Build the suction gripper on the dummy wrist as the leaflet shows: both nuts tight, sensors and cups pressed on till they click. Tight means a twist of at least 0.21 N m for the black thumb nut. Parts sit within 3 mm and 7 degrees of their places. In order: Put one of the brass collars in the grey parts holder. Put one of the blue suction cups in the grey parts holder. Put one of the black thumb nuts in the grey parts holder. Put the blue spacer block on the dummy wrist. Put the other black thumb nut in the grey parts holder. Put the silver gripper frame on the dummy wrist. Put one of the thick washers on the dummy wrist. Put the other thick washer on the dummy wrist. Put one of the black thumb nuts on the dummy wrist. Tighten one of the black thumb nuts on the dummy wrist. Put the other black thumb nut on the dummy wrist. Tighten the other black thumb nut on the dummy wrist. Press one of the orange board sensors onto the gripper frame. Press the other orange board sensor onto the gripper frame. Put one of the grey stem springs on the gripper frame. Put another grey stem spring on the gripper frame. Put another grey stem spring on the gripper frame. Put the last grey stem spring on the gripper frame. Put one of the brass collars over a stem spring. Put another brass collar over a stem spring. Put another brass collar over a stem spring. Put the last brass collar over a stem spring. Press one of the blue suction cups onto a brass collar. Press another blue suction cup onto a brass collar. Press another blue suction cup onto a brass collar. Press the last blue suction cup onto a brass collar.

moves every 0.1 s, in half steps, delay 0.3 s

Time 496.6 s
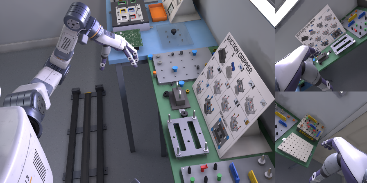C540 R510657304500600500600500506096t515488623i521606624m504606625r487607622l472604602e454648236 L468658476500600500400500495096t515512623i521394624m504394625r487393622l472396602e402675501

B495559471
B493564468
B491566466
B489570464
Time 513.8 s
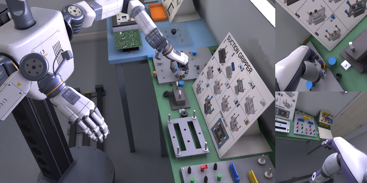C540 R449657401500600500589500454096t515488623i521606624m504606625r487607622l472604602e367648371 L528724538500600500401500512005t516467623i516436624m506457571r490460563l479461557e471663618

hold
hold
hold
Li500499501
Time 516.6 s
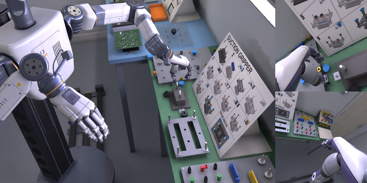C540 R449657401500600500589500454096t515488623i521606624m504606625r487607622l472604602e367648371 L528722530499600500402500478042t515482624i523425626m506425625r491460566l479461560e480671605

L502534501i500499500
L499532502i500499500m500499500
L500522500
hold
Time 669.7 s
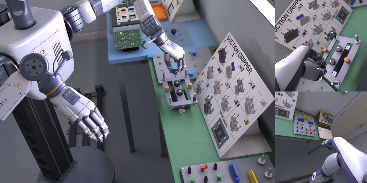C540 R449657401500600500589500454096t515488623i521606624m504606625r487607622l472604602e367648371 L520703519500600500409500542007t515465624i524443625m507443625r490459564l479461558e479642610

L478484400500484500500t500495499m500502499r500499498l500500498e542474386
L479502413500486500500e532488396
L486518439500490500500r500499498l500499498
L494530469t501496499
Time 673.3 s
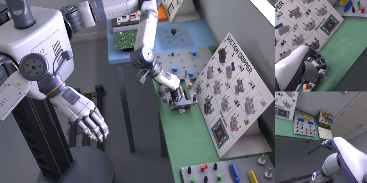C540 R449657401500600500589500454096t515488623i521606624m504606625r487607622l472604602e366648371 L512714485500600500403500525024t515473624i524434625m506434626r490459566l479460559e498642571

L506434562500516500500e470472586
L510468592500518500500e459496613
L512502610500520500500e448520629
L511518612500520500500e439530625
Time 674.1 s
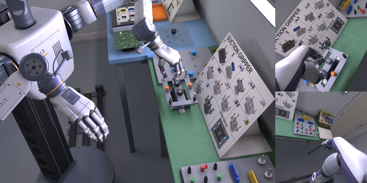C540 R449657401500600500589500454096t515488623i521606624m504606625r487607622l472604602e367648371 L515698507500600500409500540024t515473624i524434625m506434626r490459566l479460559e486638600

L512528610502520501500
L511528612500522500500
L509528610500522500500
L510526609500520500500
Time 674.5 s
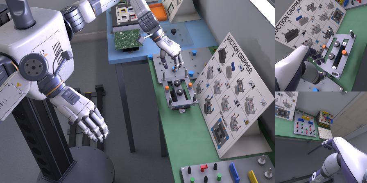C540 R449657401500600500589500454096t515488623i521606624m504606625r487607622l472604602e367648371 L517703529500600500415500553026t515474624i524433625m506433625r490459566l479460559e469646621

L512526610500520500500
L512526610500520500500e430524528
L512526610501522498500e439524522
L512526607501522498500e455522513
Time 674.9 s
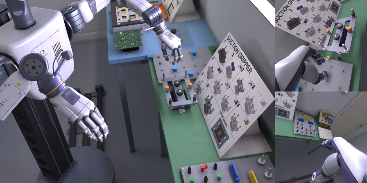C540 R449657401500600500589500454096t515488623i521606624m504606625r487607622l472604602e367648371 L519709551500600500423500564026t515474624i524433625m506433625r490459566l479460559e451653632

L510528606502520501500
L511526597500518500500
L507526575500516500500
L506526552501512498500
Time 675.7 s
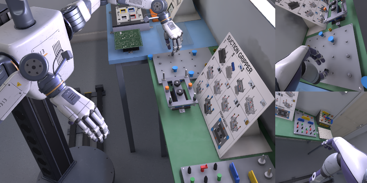C540 R449657401500600500589500454096t515488623i521606624m504606625r487607622l472604602e366648371 L523719589500600499442501581026t515474624i524433625m506433625r490459566l479460559e436659638

L503514499
L504528501
L504534501501500503500
L502526501
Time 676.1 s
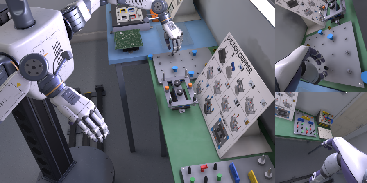C540 R449657401500600500589500454096t515488623i521606624m504606625r487607622l472604602e366648371 L523720590500600500442500582026t515474624i524433625m506433625r490459566l479460559e436659638

L500514500
hold
L500500500
Lt500495500i500506500m500505500
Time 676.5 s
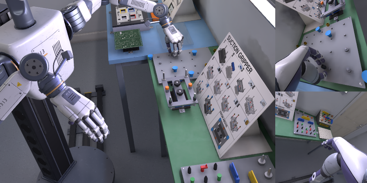C540 R449657401500600500589500454096t515488623i521606624m504606625r487607622l472604602e366648371 L524726590499600500442499582026t515474624i524433625m506433625r490459566l479460559e438658637

Lt501499500i500501500m500501500
Lt501494499i499503499m500502499r500500499l500500499
Lt500497500i500505500m500504500r500501500l500501500
Li500504500m500504500
Lt500498501i500504501m500503501r500500501l500500501
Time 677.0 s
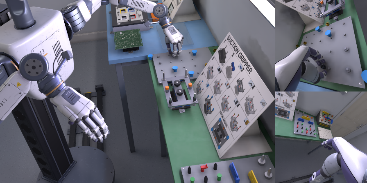C540 R449657401500600500589500454096t515488623i521606624m504606625r487607622l472604602e367648371 L524726590499600500442499582020t515471624i524436625m506435625r490459566l479460559e438658637

Lt500497500i500503500m500504500
Lt500496500i500503500
Lt500498499m500501499
Lt500494498i499504499m500502499r500500498l500500498
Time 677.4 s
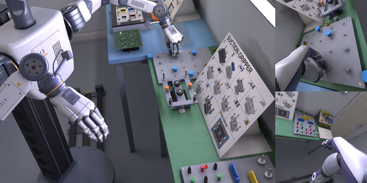C540 R449657401500600500589500454096t515488623i521606624m504606625r487607622l472604602e367648371 L524726590499600500442499582014t515468624i524440625m506439625r490460566l479461559e438658637

Lt501492497i499505498m500503498r500500497
Lm500503499l501500497
Lm500503499r500500497
L500496500i499504499r500500497l501499497
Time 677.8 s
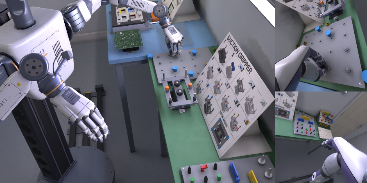C540 R449657401500600500589500454096t515488623i521606624m504606625r487607622l472604602e367648371 L524726590499600500442499582007t515464624i524443625m506441624r490460566l479461559e438658637

L500492500
L500484500t500494499r500500497l500500498
L500478500t500493498m500503499l500500498
L500484500i499505498r500500497l500500498
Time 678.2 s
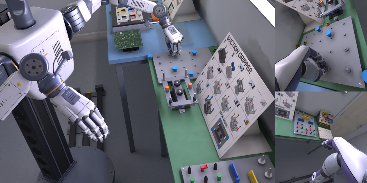C540 R449657401500600500589500454096t515488623i521606624m504606625r487607622l472604602e367648371 L524726590499600500442499582005t516463623i524443625m506442624r490460562l479460556e438658637

Lt501492498m500504499l500499498
L500500500r499499498l500499498
hold
hold
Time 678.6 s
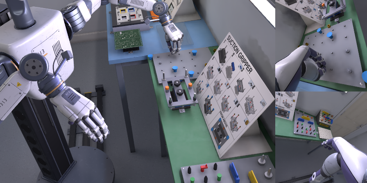C540 R449657401500600500589500454096t515488623i521606624m504606625r487607622l472604602e367648371 L524723590499600500442499581005t515463623i523444625m506442624r491460559l479460553e437658637

L503486478500496500500t500494498i500504499m500503499r500499499l500499499
L507474454500488500500i500503499m500502499e506500499
L511464423500480500500t500495499r500498499
L515464404500474500500t500496499i499502499l500500501
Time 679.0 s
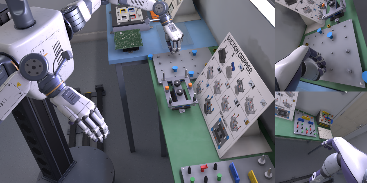C540 R449657401500600500589500454096t515488623i521606624m504606625r487607622l472604602e367648371 L524723590499600500442499582005t515463624i523444625m506443625r490459557l479459551e437658637

L517462390500472500500r500499501
L517462390498470499500t500496499m500502499r500500501
L518462389499470497500t500497499i500502500r500501501l501501501
L516462388500470500500r500501501l501501501
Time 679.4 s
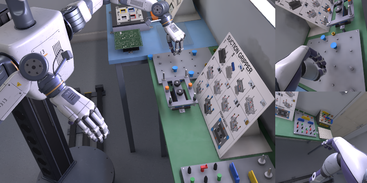C540 R449657401500600500589500454096t515488623i521606624m504606625r487607622l472604602e367648371 L526717577499600500433499574005t515464624i524444625m506442625r490457556l478458551e442656636

L517462386500470500500i500501500m500501500r500501502l501501502
L517464390500470500500
L518466396498470499500t500497499e583460435
L514470408498474499500t500498499r500500501e575460433
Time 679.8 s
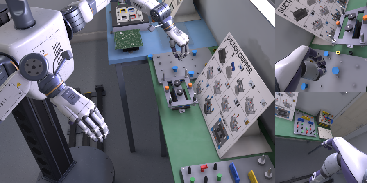C540 R449657401500600500589500454096t515488623i521606624m504606625r487607622l472604602e367648371 L529709554500600500420500559006t515464624i524444625m507443625r490458558l478459552e455651630

L511484435498482499500l500500501e554474445
L505502457500488500500m499502499
L502508482
Lt500496499i499502499
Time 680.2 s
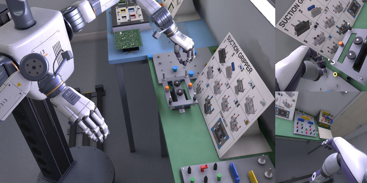C540 R449657401500600500589500454096t515488623i521606624m504606625r487607622l472604602e367648371 L532702534500600500409500542006t515464624i524443625m507442625r490459559l479459554e472644618

Lm500502499
L500500500t501495499i499502499r500500499l500500499
Lm500503499
L500502500i500503500r500499498l500500498
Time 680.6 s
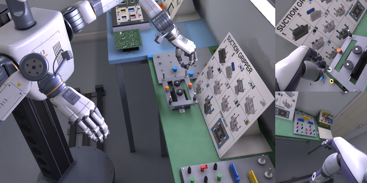C540 R449657401500600500589500454096t515488623i521606624m504606625r487607622l472604602e367648371 L533703528500600500407500538006t515464624i524443625m506442625r490459560l478459555e476643613

L502504501t500495499
L502510501t500496499
L502516501t499497499i499502499m500502499
L500526500t499498499m500501499r500501501l501500501
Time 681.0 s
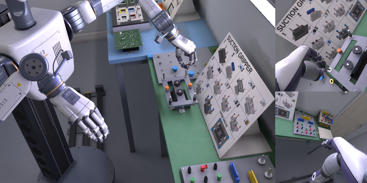C540 R449657401500600500589500454096t515488623i521606624m504606625r487607622l472604602e367648371 L533703528500600500407500538005t516463624i524443625m506443625r490458559l478459553e476643613

L500538500
L500542500i500501500r500501502l501500502
L500542500
L500530500t500498500m500501500
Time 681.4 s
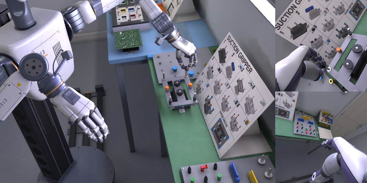C540 R449657401500600500589500454096t515488623i521606624m504606625r487607622l472604602e367648371 L533706528500600500407500538006t515464624i524444626m506443625r490458558l478459553e477644613

Lt500501500i500500499m500501500r500500499l500500499
Lt500502500i500498500m500498500
Lt500504500i500495500m500495500
Lt500507500i500490500m500491500r500500501l500500501
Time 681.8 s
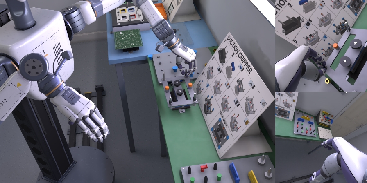C540 R449657401500600500589500454096t515488623i521606624m504606625r487607622l472604602e367648371 L533714528500600500407500538006t515464624i524444626m506443624r490459560l479460554e478646612

Li500492500m500493501r500500502l500501502
Ll501502503
Lr500500502l501502503
Lr500500502
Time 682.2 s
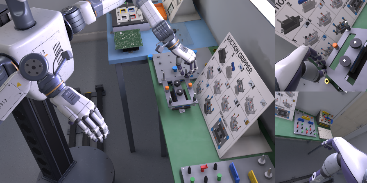C540 R449657401500600500589500454096t515488623i521606624m504606625r487607622l472604602e367648371 L533714528500600500407500538015t515469624i524439625m506438625r490459559l479460554e478646612

Ll500500502
Lr499500502
hold
Lr500500502l500500501
L500498500l500499501
L500484500
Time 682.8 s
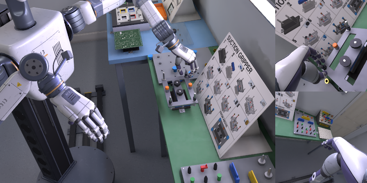C540 R449657401500600500589500454096t515488623i521606624m504606625r487607622l472604602e367648371 L533714528500600500407500538024t515472624i524434626m506434625r490459564l479462558e478646612

L499466502r500501501
L491448503
L479442505
L467450509
L460464512
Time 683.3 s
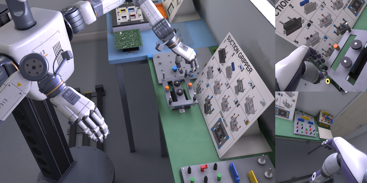C540 R449657401500600500589500454096t515488623i521606624m504606625r487607622l472604602e367648371 L533711528500600500407500538024t515472624i524434626m506434625r490459565l479461559e477645613

L472480510
hold
hold
hold
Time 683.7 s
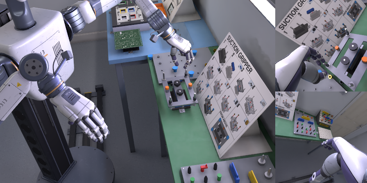C540 R449657401500600500589500454096t515488623i521606624m504606625r487607622l472604602e367649371 L528701530500600500407500538024t515472624i524434626m506434625r490460566l479461559e473645617

hold
hold
Lt500504501i499494501m500503498
Lt500516503i498481503m499516486
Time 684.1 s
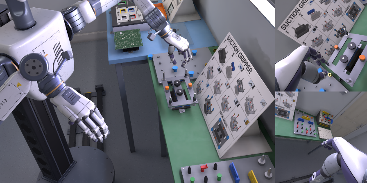C540 R449657401500600500589500454096t515488623i521606624m504606625r487607622l472604602e367649371 L526700530500600500407500538024t515472624i524434626m506434625r490460566l479461559e472645618

Lt500530501i496472501m499523467
Lt501533498i496469497m501518456
Lt500524496i494479495m501507469
Li495489497
Lt500505499m500500495
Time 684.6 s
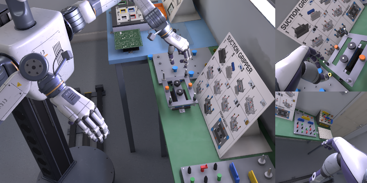C540 R449657401500600500589500454096t515488623i521606624m504606625r487607622l472604602e367648371 L526700531500600500407500538040t515488627i522415628m505450609r490460566l479461559e472645618

Lm500499496
hold
hold
hold
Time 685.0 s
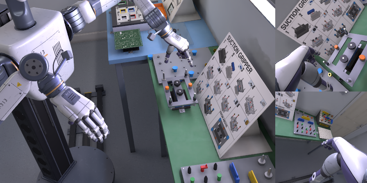C540 R449657401500600500589500454096t515488623i521606624m504606625r487607622l472604602e367648371 L526700531500600500407500538070t515512623i516395624m506457578r490460566l479461559e472645618

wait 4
L480506508492488502500t500497501i500503501
L461514515483476503500t500493502i500511502e471512529
L454526517476468503500t500487501i500517501e463516533
L465536515476468503500t500487501i500515501e470514526
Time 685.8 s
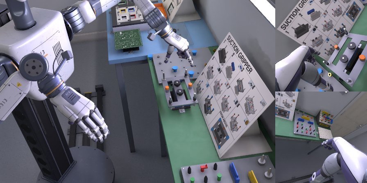C540 R449657401500600500589500454096t515488623i521606624m504606625r487607622l472604602e367648371 L526700531500600499407500537072t515512623i515394624m506456575r490460566l479461559e472645618

L479550510476468503500t500490500i500512500
L494558505476468503500t500490499i500513500
L499562504476468503500t500490500i500512500
L499562504478470504500t500489500i500512500
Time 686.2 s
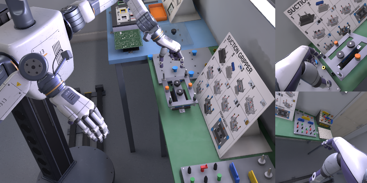C540 R449657401500600500589500454096t515488623i521606624m504606625r487607622l472604602e367648371 L518706533499599484401502517049t515498625i515412625m506456575r490460566l479461559e466648623

L498560503483476503500t500489500i500510500
L497554501490486500500t500491500i500505500
L500532500496494499500t500491500i500504500
L500514500t500500499i500504500
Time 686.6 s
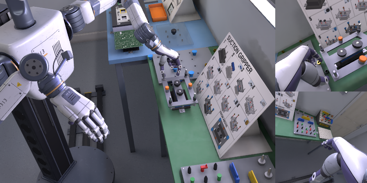C540 R449657401500600500589500454096t515488623i521606624m504606625r487607622l472604602e367648371 L518718533502595469400500495029t515486625i515427626m506457575r490460566l479461559e465650624

Lt500496499i500509498m500500498r500500499l500500499
Lt500499500i500501500m500500499r500500501l501500500
Lt500494500i500503499m500500499r500500499
L500508500t500501500i500497500m500500501r500500501l500500501
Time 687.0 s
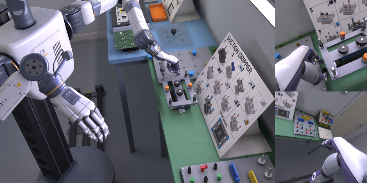C540 R449657401500600500589500454096t515488623i521606624m504606625r487607622l472604602e367648371 L518724533503594466400500491019t515479624i516433626m506457575r490460566l479461559e467652623

L500522500t500496499i500503499m500500499r500500499l500500499
L500532500t500499500i499496501m500500501r500500501l500500501
L500530500i499497501
L500522500l500500501
